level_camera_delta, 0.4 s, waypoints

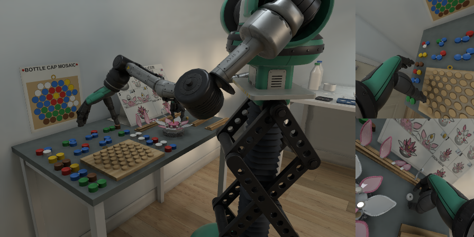R 1 446 1326, -1 100 0, -76 -1 65, 20, tips 15 22 124, 15 71 125, 6 44 74, -10 40 66, -22 39 60. L -270 310 868, 0 100 0, 100 0 0, 96, tips 15 12 123, 21 -106 124, 4 -106 125, -13 -107 122, -28 -104 102. Base. Camera 476, 0 32 95, 100 -1 0

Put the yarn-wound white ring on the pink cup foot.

R499517500500500500499t500500500i500500500m500500499r500500500l500499500 L500500500500500500500 B500500500
